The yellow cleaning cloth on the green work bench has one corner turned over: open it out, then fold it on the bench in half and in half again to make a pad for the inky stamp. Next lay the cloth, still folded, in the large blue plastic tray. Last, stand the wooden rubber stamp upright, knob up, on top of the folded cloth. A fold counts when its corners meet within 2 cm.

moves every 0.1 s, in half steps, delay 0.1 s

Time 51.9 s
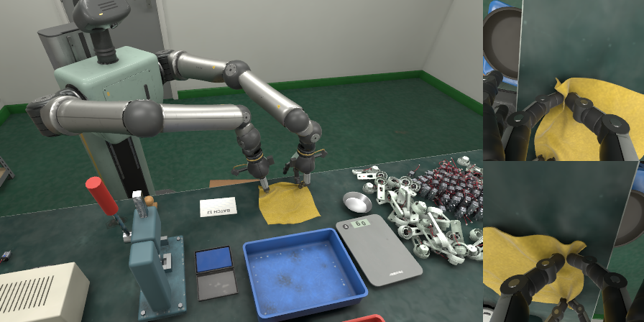C541 R520685426529596497481509598000t500493645i523602629m500511646r477602629e435593398 L554687433500600500534500406000t500511645i523422645m500493648r477423645e493599480

Rt500503499m500500501
R498506494t500506497i500498502m500491497r500498502
Rt500511494i500494505m500484493r500495504
Rt500514493m500479490r500494505
Ri500494505r500494505
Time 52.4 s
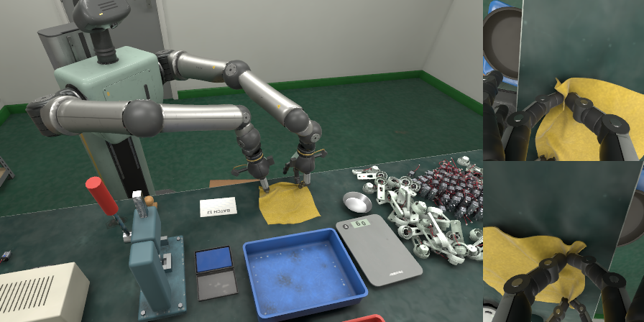C541 R520685425530595496481510598000t500495645i523601631m500511646r477601631e435593398 L554687433500600500534500406000t500511645i523422645m500493648r477423645e493599480

Ri500494505r500494505
Ri500493505r500493505
Ri500493505r500493505
Rr500493504
Ri500494503r500493504
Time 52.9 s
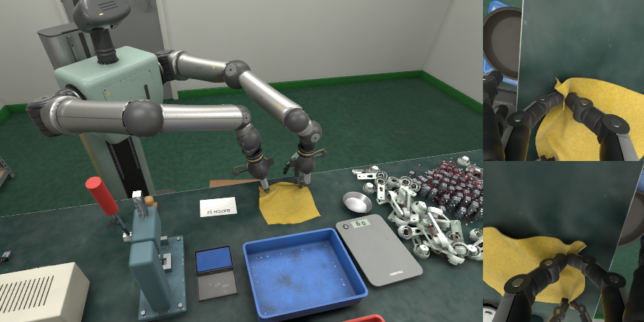C541 R520686425530595496481510598000t500496645i523591639m500510646r477591638e435593398 L554687433500600500534500406000t500511645i523422645m500493648r477423645e493599480

Rr500493504
Ri500496502r500493504
Ri500494503m500483492r500493503
Ri500494503
Rr500497501
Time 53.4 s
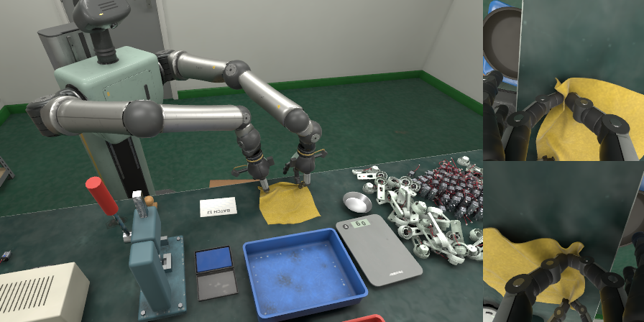C541 R520686425529595496481510598000t500498644i523584642m500508645r477581644e435593398 L554687433500600500534500406000t500511645i523422645m500493648r477423645e493599480

Rt500511494i500496502r500499501
hold
Rt500511494
R496502502t500505496i500505497m500488494r500505498
R495502504t500492500i500514492m500501499r500514492
R496502506503500501500t500483501i500519489m500511501r500518489
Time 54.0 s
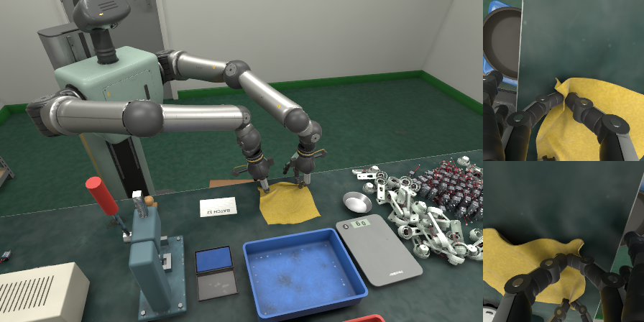C541 R520686425530595496481510598000t500497644i523578645m500509646r477579645e435593398 L554687433500600500534500406000t500511645i523422645m500493648r477423645e493599480

R496500506t500482501m500513502
R495500504t500484501i500513490m500515502r500512491
R496500506503500501500i500507494m500514502r500508493
R496502506t500496500m500513502r500506495
R496502506503500501500t500499500i500504496m500511502
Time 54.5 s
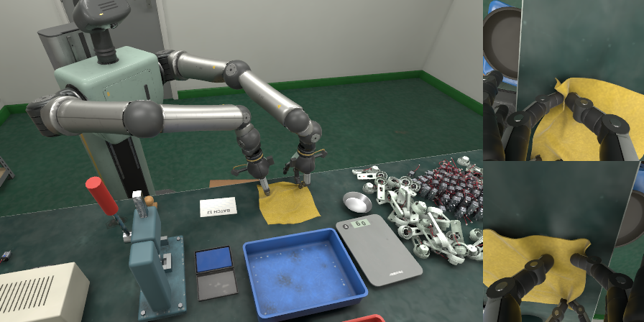C541 R520686426529596497481509598022t500478645i523599632m500517645r477599632e435593398 L554687433500600500534500406000t500511645i523422645m500493648r477423645e493599480

R496502506m500510503
R496502506502500499500t500501500m500508502
R496502506502500499500t500505498i500502498m500497500r500499501
R496502506503500501500t500509497i500499500m500490497r500496504
R497502508t500511496i500496503m500485496r500492506
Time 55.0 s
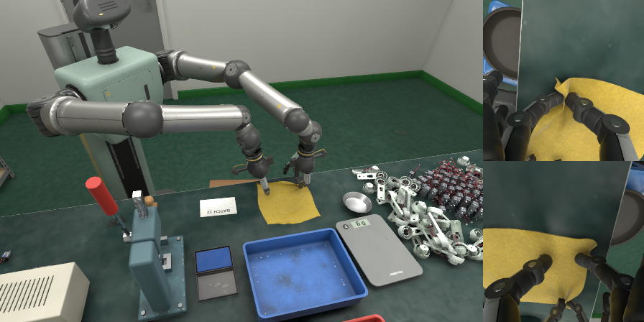C541 R520685427529596499481507598026t500478645i523599632m500521645r477603629e435593398 L554687433500600500534500406000t500511645i523422645m500493648r477423645e493599480

R496502506503500501500t500497501i500504496m500503502r500501499e502502504
R496500502507500501500i500505496e498502494
R497500497512500502500e496510486
R497502497511500500500t500494502i500504497m500508503
R497504499504500500500t500494502i500504496m500507502
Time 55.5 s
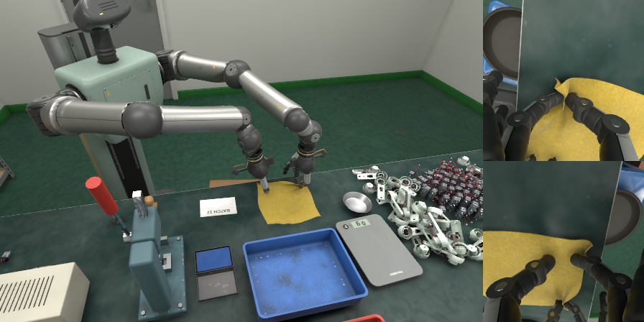C541 R520686428527596504481501598019t500481644i523598633m500517645r477602630e434594396 L554687433500600500534500406000t500511645i523422645m500493648r477423645e493599480

Ri500503497
Rt500493502i500503497m500506501
Rt500493502
Rt500493502
Rt500497502m500501501
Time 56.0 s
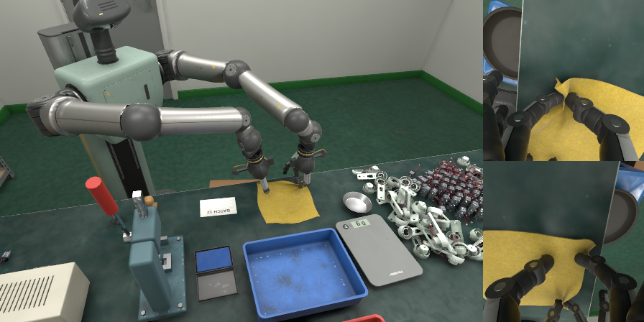C541 R520686428527596506481499598025t500479644i523602629m500521646r477603629e434594396 L554687433500600500534500406000t500511645i523422645m500493648r477423645e493599480

R498506496t500503501m500496500
R498506494
R498506494t500504500m500495500
R498506494503500501500t500504500m500495500
R498506496t500504500m500495500
R498506496m500495500
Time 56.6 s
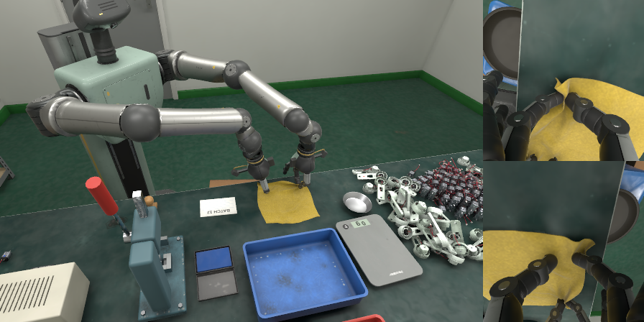C541 R520686427527596506481499598015t500484644i523603629m500517647r477603629e434594395 L554687433500600500534500406000t500511645i523422645m500493648r477423645e493599480

R498506496t500503501m500495500
R498506496t500503501m500495500
R498506494t500503501m500495500
Rt500504501m500495500
R497506497503500501500t500504501m500495500
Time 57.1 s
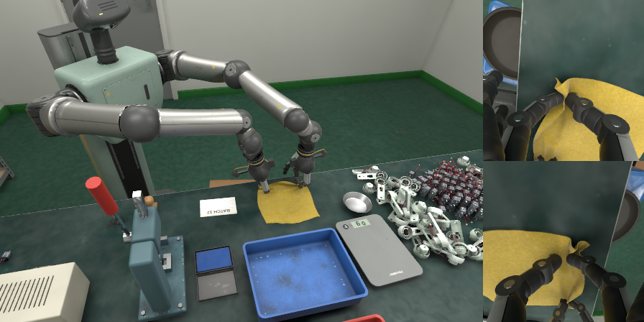C541 R520685425527596507481499598004t500489644i523603629m500511647r477603629e434594395 L554687433500600500534500406000t500511645i523422645m500493648r477423645e493599480

R497506497m500494500
R497508499t500504500m500494500
Rt500504500m500494499
Rt500505500m500493499
Rt500505500
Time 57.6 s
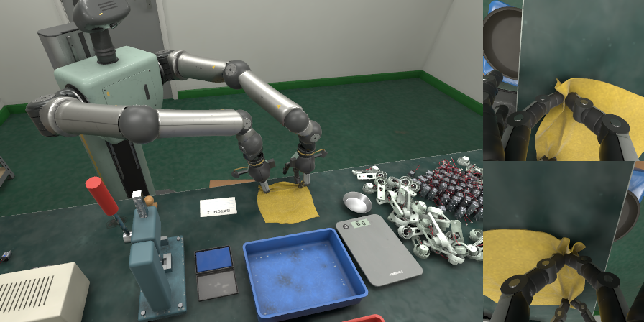C541 R520685425527596507481498598000t500494645i523603629m500506648r477603629e434595394 L554687433500600500534500406000t500511645i523422645m500493648r477423645e493599480

Rt500503499m500493497
Rt500509496i500496504m500485493r500497503
Rt500511494i500494505m500480490r500495505
R497508503t500505496i500496504m500487493r500496503
R497506503t500493499i500500499m500503497r500500499
R495506504t500484500i500504496m500514499r500504496
R495504504t500482501i500504496m500517500
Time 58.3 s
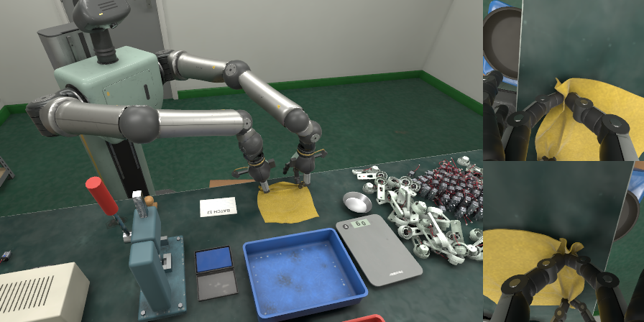C541 R520685425527596508481497598000t500493644i523598633m500506647r477598633e434595394 L554687433500600500534500406000t500511645i523422645m500493648r477423645e493599480

Rt500481501m500513501r500503498
R496502502t500482501m500508500
R496504502497500499500t500485501
Rt500488501
R498504501m500501500
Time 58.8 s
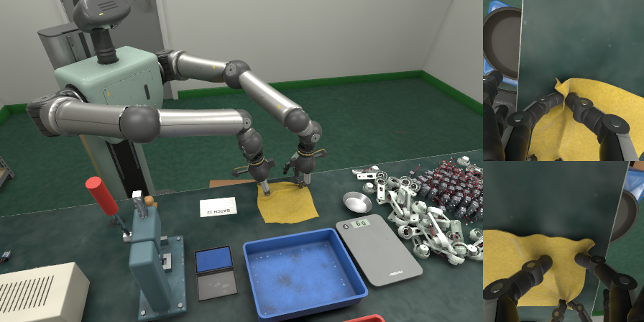C541 R520686426527596507481498598028t500476643i523602629m500521646r477603629e434595395 L554687433500600500534500406000t500511645i523422645m500493648r477423645e493599480

R496504502t500503500i500499501m500492498r500498501
Rt500511498i500496503m500485495r500495504
R496504502t500515498i500494505m500482494r500494505
Rt500513497i500494505r500494505
R496502506t500508499i500494505m500494499r500494505
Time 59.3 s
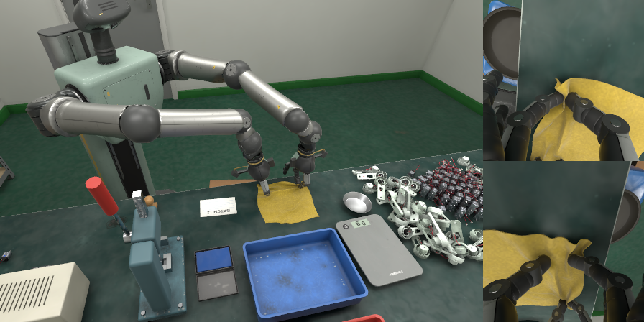C541 R520686426527596506482499598014t500478643i523599632m500510642r477599632e434594395 L554687433500600500534500406000t500511645i523422645m500493648r477423645e493599480

R498494505i500493505m500501502r500494505
R497486503t500501501i500494504m500504503r500494504
R502480504t500497502i500499501m500507503r500498501
R508480508t500490503i500507496m500515504r500506495
R512486512t500485503i500509493m500520504r500511492
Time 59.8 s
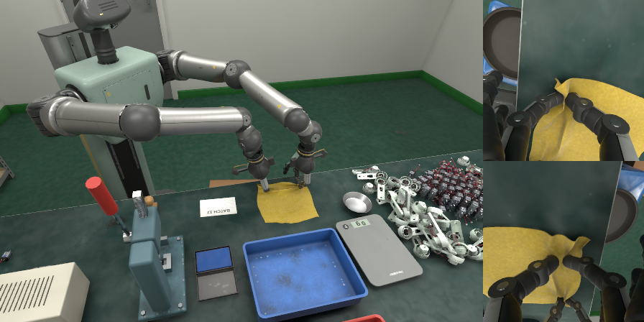C541 R520684427527596507481499598005t500485642i523591638m500507643r477590639e434593395 L554687433500600500534500406000t500511645i523422645m500493648r477423645e493599480

R514494514t500486502i500509493m500518503r500511491
R509500511
R502504504t500495500r500503497
R497510499m500502500
R497514499
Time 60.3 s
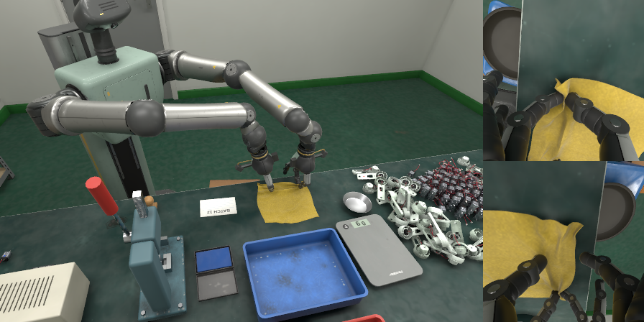C541 R523683430527596507481499598040t500470645i523603629m500528647r477602629e436594400 L554687433500600499534500406000t500511645i523422645m500493648r477423645e493599480

R497514499
R497512499
hold
R496506502
hold
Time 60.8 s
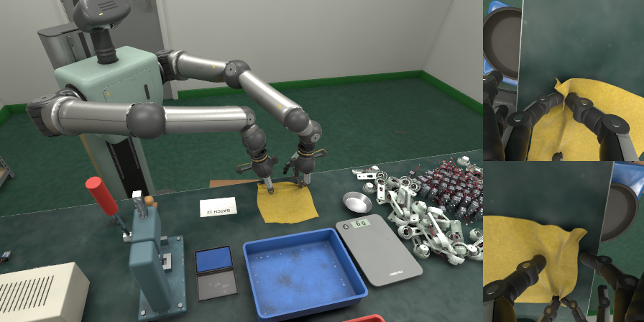C541 R523686430527596506481499598041t500470645i523603629m500529647r477602629e436596400 L554687433500600500534500406000t500511645i523422645m500493648r477423645e493599480

hold
R496506502498500501500
R496506502496500500500t500501501m500498500
R497506497t500504500m500495500
R498506494t500505500
R497506493t500505500
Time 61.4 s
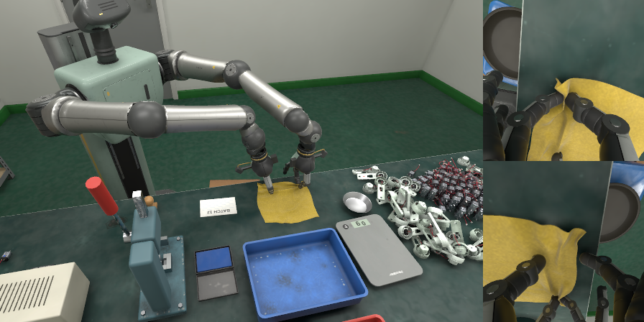C541 R523686430528596504481501598041t500470645i523603629m500528646r477602629e436595401 L554687433500600500534500406000t500511645i523422645m500493648r477423645e493599480

R498508490t500505500
R498508490498500501500t500505500m500495500
R498508490t500505500
Rt500505500
R498508490t500505500
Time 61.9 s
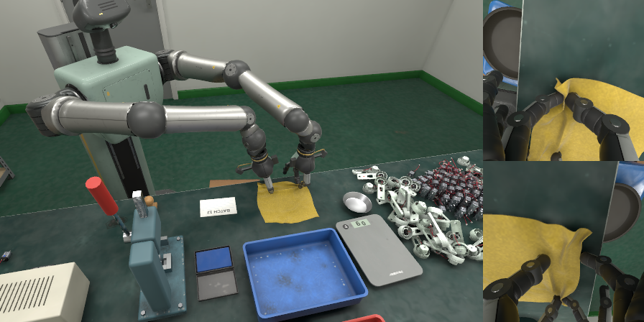C541 R524685429528596505481501598035t500475645i523603629m500528647r477602629e436596400 L554687433500600500534500406000t500511645i523422645m500493648r477423645e493599480

Rt500505500
R497508493t500505500m500495500
R497508493t500505500
R497508493t500505500m500495500
R497508493t500505500m500495500
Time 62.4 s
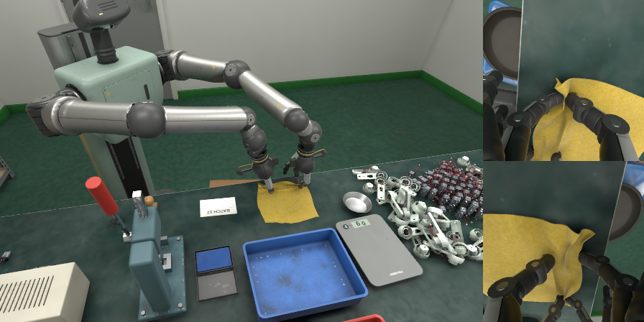C541 R524685428528596504481501598027t500481645i523603629m500526647r477602629e436596400 L554687433500600500534500406000t500511645i523422645m500493648r477423645e493599480

R497508493t500505500
R497508493t500505500m500495500
R497508493t500505500m500495500
R498508494t500505500
R498508494t500505500m500495500
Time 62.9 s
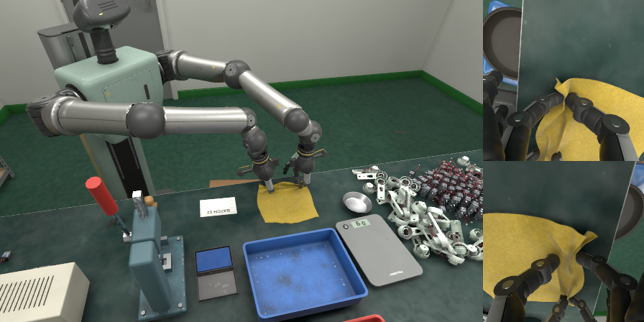C541 R524685426528596504481501598017t500487645i523603629m500522646r477602629e436596400 L554687433500600500534500406000t500511645i523422645m500493648r477423645e493599480

R496508495t500505500m500495500
R496508495t500505500m500495500
Rt500505500m500495500
Rt500504500m500495500
Rt500505500m500495500
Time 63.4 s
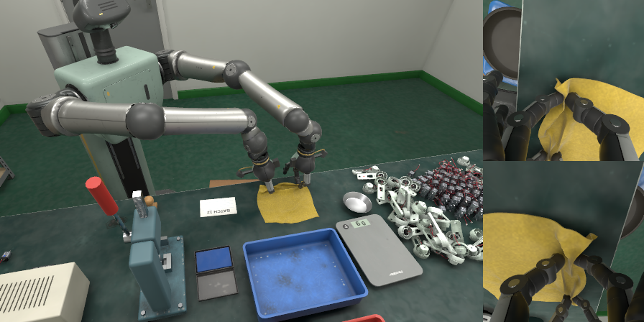C541 R524685424528596504481501598006t500493645i523603629m500517646r477602629e436596399 L554687433500600500534500406000t500511645i523422645m500493648r477423645e493599480

Rm500495500
R495508504m500495500
Rm500494500
R495506504 L496498502499500498500
R497498499500500500500m500493499 L500496494496502495500
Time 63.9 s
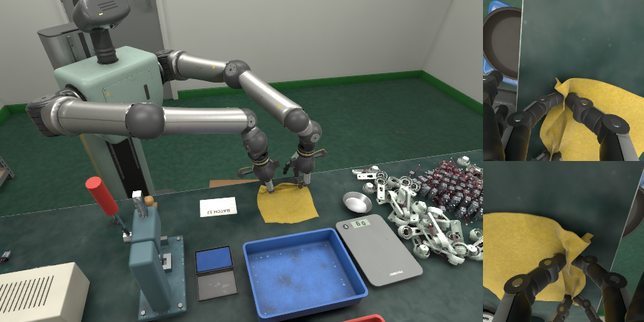C541 R524685424528596504481502598000t500495646i523603629m500513648r477602629e436596399 L554687433500600500534500406000t500511645i523422645m500493648r477423645e493599480

R501486491m500492499 L500488485494504492500
R500476485498502501500t500506498m500492497r500499501 L499474481494506492500
R498468484497502499500t500511495i500497503m500486493r500496503 L496462480492506490500
R497468482497502499500t500510495i500493506m500487494r500494505 L496460474492506490500e504490509
R499470477497502499500i500493506r500494505 L497466467492506490500e495498493
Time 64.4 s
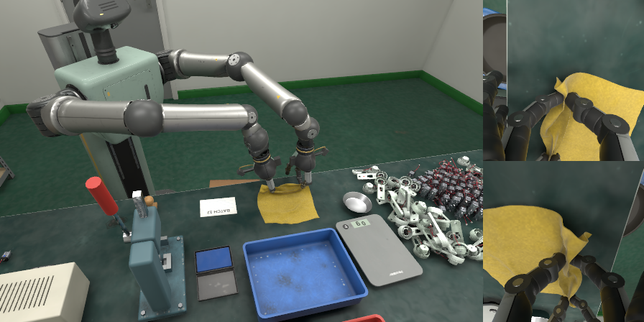C541 R525680421528596502482503598000t500495646i523601630m500512648r477600631e435593399 L554681428507600493530491405000t500511645i523422645m500493648r477423645e495593485

R501478471497502499500i500493506r500494505e497486503 L497478462494506490500e493504483
R500486468498504501500i500494505r500494505 L499484457494506490500e489506479
R500492470497502499500r500493505 L498494458492504490500
R500500470497502499500i500496502r500493504 L498500460492504490500
R499508472497502499500r500493504 L500508463492506490500
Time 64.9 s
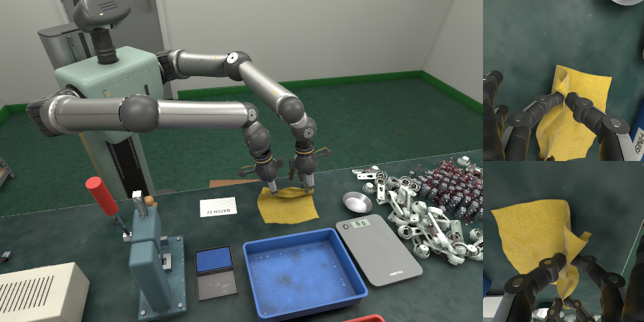C541 R526676413528596499485506599000t500495646i523591639m500512648r477591638e434589398 L555677417516598486524482404000t500511645i523422645m500493648r477423645e494592483

R498514475496502500500r500493504 L500516463492506490500
R499516481r500494504 L497520473492506490500
R498514486497502499500r500494503 L496518480494506490500
R499510481 L499514477
R500508474 L500510470
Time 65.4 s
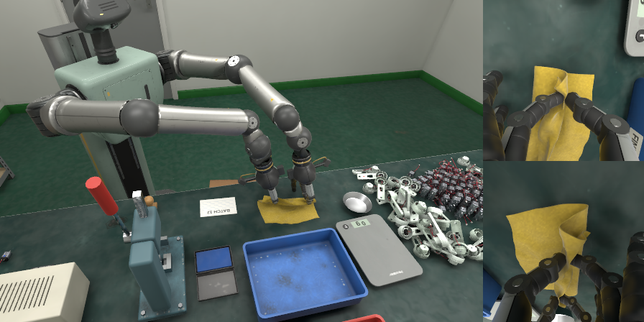C541 R526680407529596496486508599000t500495646i523586642m500512648r477582643e434592397 L556681408523595479517475405000t500511645i523422645m500493648r477423645e494595483

R499506472 L499506472
R500504478 L497506477
R500500489 L497504488497500499500r500503502
Lr500503502
hold
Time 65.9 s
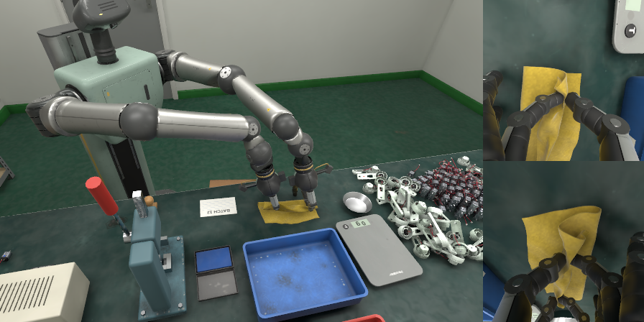C541 R527682402529596496487508599000t500495646i523585642m500512648r477580644e434593395 L557682403523595479516475404000t500511645i523422645m500493648r477417642e488600473

Lr500505503
R496496502 L496500502
R497488508 L496488512r500506503
R496478517 L496472526
R496474526 L495462541
R493476529 L491466547t500489495m500517492
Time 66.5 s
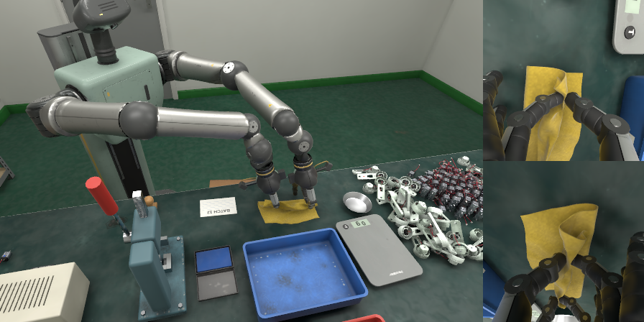C541 R527680404529596496487508599000t500495646i523585642m500512648r477580644e434592396 L557680405523595479516475405000t500511645i523422645m500493648r477422645e491597478

R493484529 L492480549t500492497m500512495
R494490526 L492492544i500499500r500499500
R495496519 L493500531r500498499
R496500510 L495502515i500498499
R497506493 L497508493
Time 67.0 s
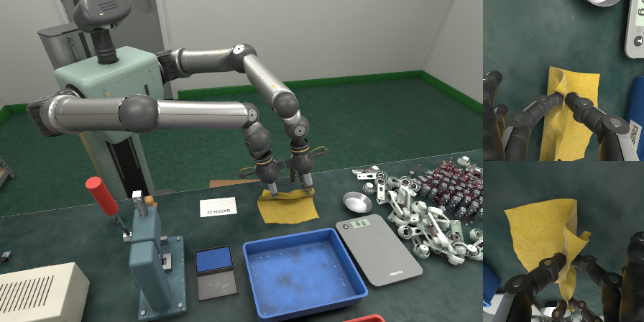C541 R526676411529596496487509599000t500495646i523585642m500512648r477580644e434589398 L555675416524595478516474405000t500511645i523421645m500493648r477421645e498589494

R500510478 L500512474
R501514471 L501520465
R499518472 L501524465
R499520477 L499526472r500499500
R500518480 L499522477
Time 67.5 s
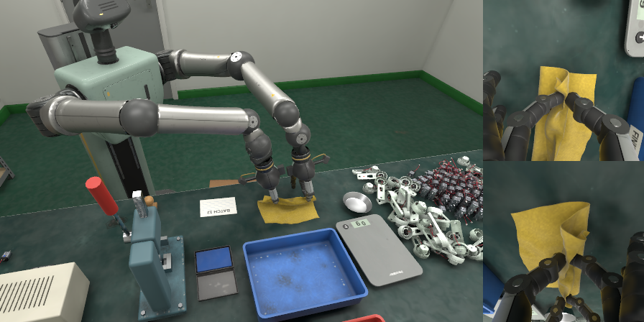C541 R527679406529596496486508599000t500495646i523585642m500512648r477580644e434592396 L556680410523595478516474405000t500511645i523420644m500493648r477420644e495594486

R499514483 L499516483
R499510487 L497518488t500490496m500514493r500504502
R499506492 L497516493i500501501m500516492r500505502
Lt500488495m500518491r500506503
Lt500487494i500502501m500520490
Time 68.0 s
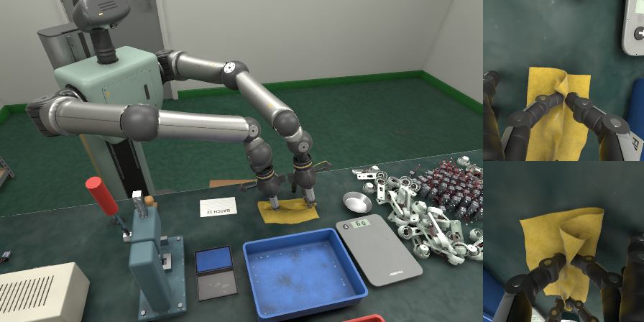C541 R527683402529596496487508599000t500495646i523585642m500512648r477580644e434595395 L557683406523595480516476404000t500511645i523420644m500493648r477413641e491599477

Lt500486494m500522489
Lt500485493m500523488
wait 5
R494498502502500495500i500503498 L494506502499504492500r500505503
R492494506502500490500t500506497i500506496m500489496r500504498 L491502504503510486500t500488495i500496498m500518491r500504502
R491498504504500490500t500496498i500512492m500497497r500512494 L493504505506514482500t500498498i500487493m500505496r500494496
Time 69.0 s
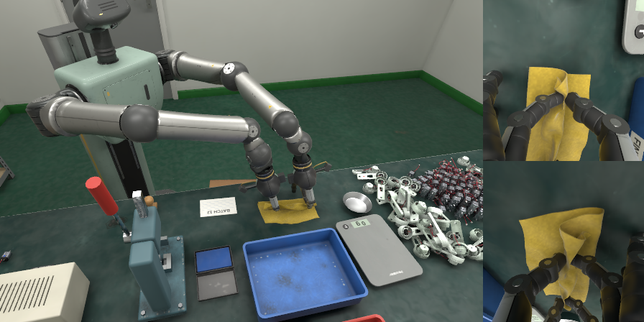C541 R527683402530595496487508599000t500495646i523585642m500512648r477580644e433594394 L556683406524595481514478404000t500511645i523422645m500493648r477413641e491598477

R493502505504500490500t500488499m500504499r500518489 L497508503505514481500t500507499i500482489m500492498r500490493
R494506502504500490500t500486499i500515488m500507499r500518488 L496508502508514482500t500509500i500483489m500489499
R495502498504500488500t500487500m500508500r500510492 L495506498508514482500t500511500i500487491m500487500r500492494e500512496
R490500480504500488500t500493500m500504500r500506494 L496502484508516482500t500506500i500492494m500492501r500491493
R485500465502500490500i500504496r500503497 L497500473508514484500i500495496m500497500r500493495
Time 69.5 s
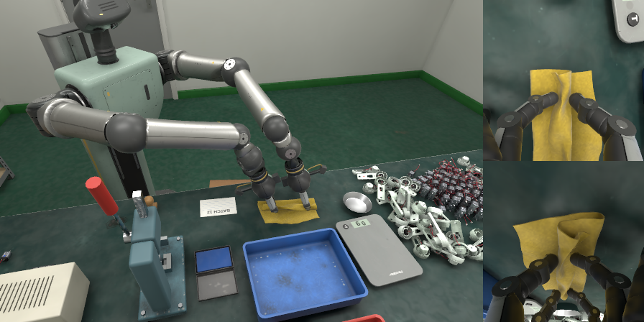C541 R526684403540592499488506599016t500483645i523598633m500517646r477600632e428594384 L555685406537592485498485401015t500517645i523402633m500484646r477405635e492596479

R484500457502500495500i500504497e478502468 L500498463507508491500r500496497
R484498452r500504496e481498475 L506498463m500501500r500498498
R486496452r500504496e483498479 L508498466
R487494458i500501499 L506492472r500499499
R486472478 L499470487r500499500
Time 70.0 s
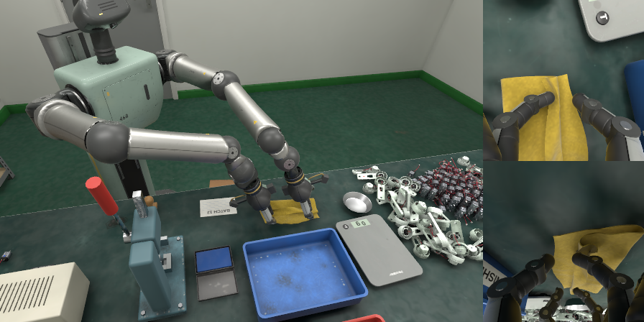C541 R523684391544590501488505599020t500480645i523602629m500518646r477599632e421594374 L557685397542590487491490401020t500520645i523398629m500482646r477398629e482604465

R483450501r500504496 L493450505497498499500t500502500m500497500
R469444524502500506500 L497454523493486505500t500506500m500494500
R452448542504498514500 L497470525489474511500t500509500m500491500
R438454550506498519500 L497484523485460517500t500511500m500489500e482522482
R435458551507500521500r500504496 L495490524485452521500e486516486
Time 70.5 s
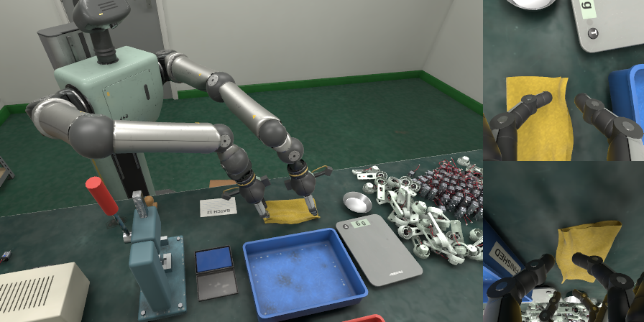C541 R515673392540591502487503599020t500480645i523603629m500518646r477599633e417586371 L558676397540591487501486401029t500524645i523398629m500477646r477397629e479603463

R456474534504500516500 L493492525483450522500e503502501
R483490516 L497492529483450522500e512494512
L499496529483452522500e514498514
R500500500r500504496 L498494527483452522500e518494516
L496494526483450522500e518494518
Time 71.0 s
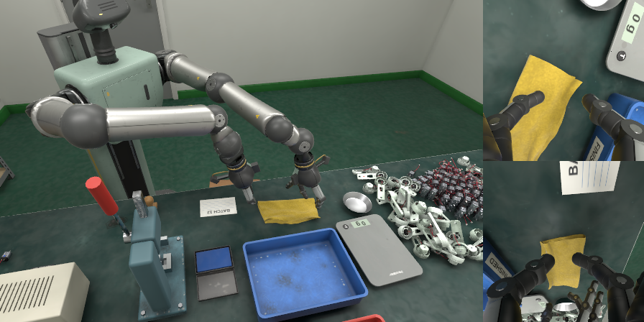C541 R506667399531595505487499599020t500480645i523603629m500518646r477598633e415581372 L557674402526596488549476416045t500532645i523398629m500469647r477397629e479603463

L494492528483450522500e518500516
L494494526482452520500e521500519
Rr500504496 L496494528481450523500e526496526
L494496528483450522500e522498526
L494494528483450522500
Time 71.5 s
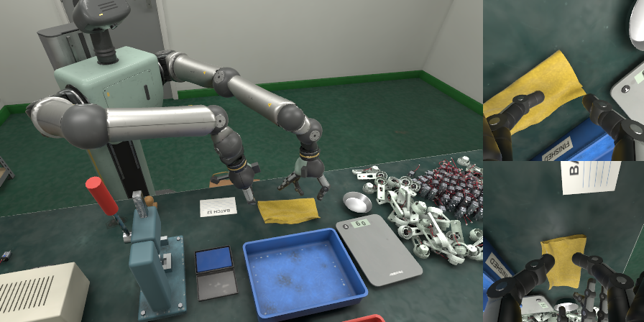C541 R506667399531595505487499599020t500480645i523603629m500518646r477598633e415581372 L557673408513597481586480453046t500532645i523398629m500469647r477397629e485600469

Rr500506494 L494496526483450522500e526502532
L494496526483452522500e545490561
L492494527483452522500e554488584
Rr500504496 L492492527484454520500e546500580
L494496518490472513500
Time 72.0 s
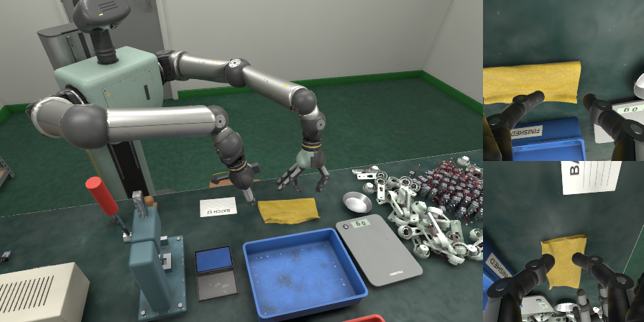C541 R506667399531595505487499599020t500480645i523603629m500518646r477599632e415581372 L557672414505595470600496501046t500532645i523398629m500469647r477397629e496598485

hold
R497500499
L494498500
Rr500504496
hold
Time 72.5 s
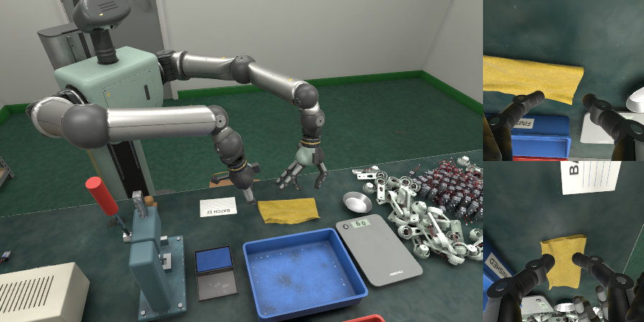C541 R506667399531595505487499599020t500480645i523603629m500518646r477598633e415581372 L556672416503594466599501514046t500532645i523398629m500469647r477397629e499598491

hold
hold
Rr500504496 L494498500
hold
L494498502
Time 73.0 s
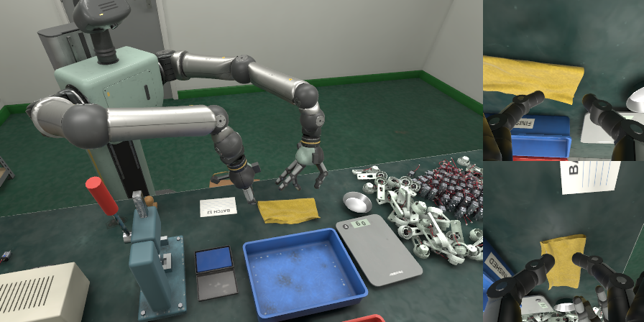C541 R506667399531595505487499599020t500480645i523603629m500518646r477598633e415581372 L556672416503594466599501513046t500532645i523398629m500469647r477397629e499598491

hold
Rr500506494
hold
R487494501t500496500m500504500r500504496 L498512496
R469486504t500493500m500507500r500504496 L504536488500502504500
R458480504502502499500t500492500m500508500 L509550481498504505500
R453480502r500504496e470482480 L510544476497504503500
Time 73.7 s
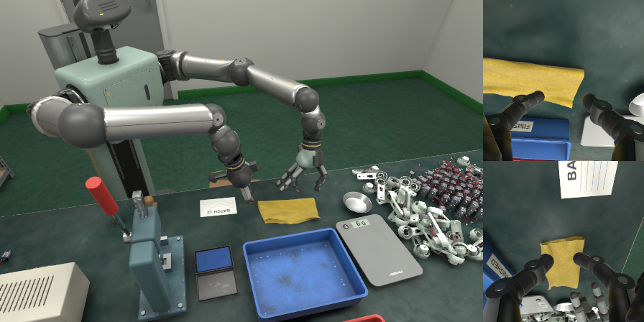C541 R503666400531595505487499599026t500478645i523603629m500521646r477598633e413580370 L557676415501594466599503513046t500532645i523398629m500469647r477397629e496601485

R450478506500502500500 L508540482499504503500
R449476508 L502530495
R451478507500502500500m500501500 L499522503500500500500
R450478506r500504496 L497516503
R448478506501502502500 L494514502
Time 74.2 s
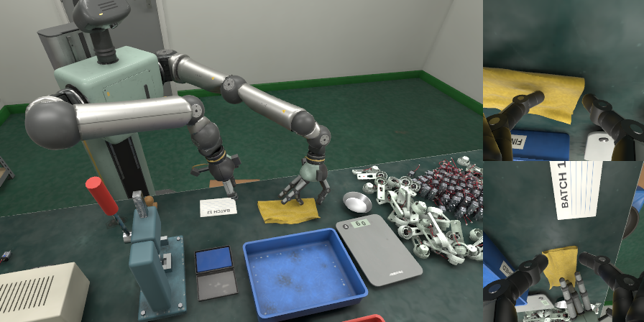C541 R490660401532595505489498599037t500472645i523603629m500526646r477598633e403576364 L560686411498594466599506510046t500532645i523398629m500469647r477397629e490611475

R448476506
R457482505501502502500 Lt500499501m500502500
R475490502r500504496 L491508504t500496501m500505500
R492496501 Le506498508
L488508503t500495500m500505500
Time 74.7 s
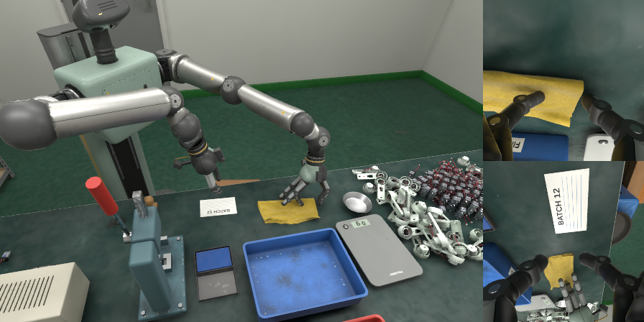C541 R479655402531595505490498600038t500472645i523603629m500527646r477598633e395573360 L560687410499594466599505510043t500532645i523398629m500470647r477397629e490611475

L486508504t500495500m500505500e508496510
Rr500504496 L484508502500500504500m500505500e505500507
L482508503t500495500m500505500e504502505
Lt500495500m500505500e501506502
L484510504t500494500m500505500
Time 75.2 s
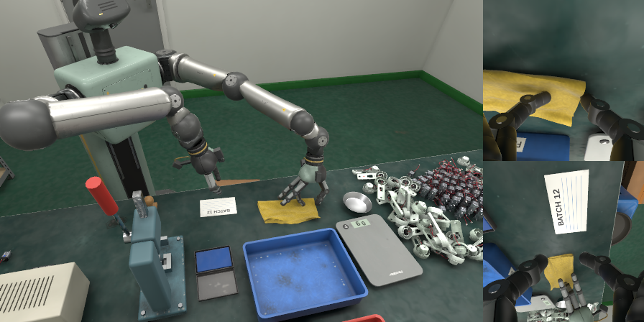C541 R479655402531595505490498600038t500472645i523603629m500527646r477597634e395573360 L559686410499594465599505510034t500530645i523398629m500478646r477397629e492608478

L484510504500502504500m500505500
Rr500504496 L482510503m500505500
Lt500494499m500505500
L484510502m500505500
L482510503t500494499m500505500
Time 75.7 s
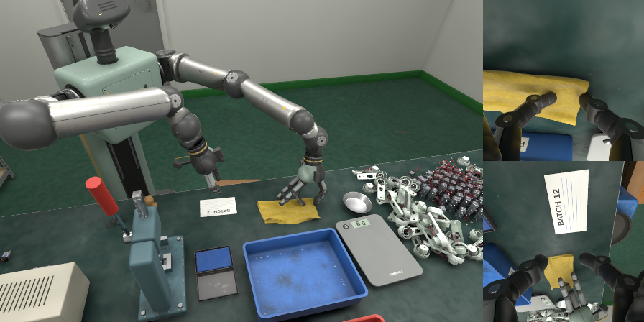C541 R479655402531595505490498600038t500472645i523603629m500527646r477597634e395573360 L558686410499594465599505510025t500528645i523398629m500485647r477397629e493607479

Rr500504497 L483510505500500506500m500505500
Lt500495500m500505500
L484510504t500495500m500505500
Rr500504496 L483510505m500505500
L483510505t500495500m500505500
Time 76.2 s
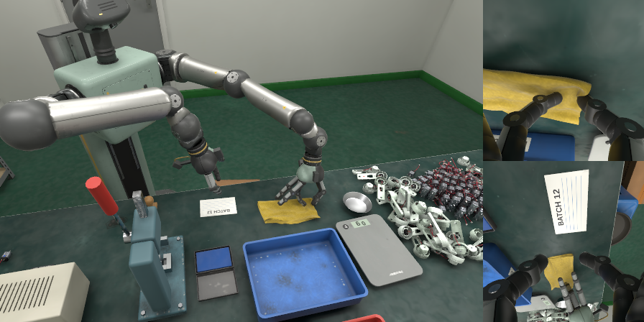C541 R479655402531595505490498600038t500472645i523603629m500527646r477599632e395573360 L556686410497594465599506509016t500526645i523398629m500492647r477397629e493607479

Rr500504497 L484510504t500495500m500505500
L484510502t500494500m500505500
L484510502m500504500
Rr500501499 L484510502t500494500
Lt500494500
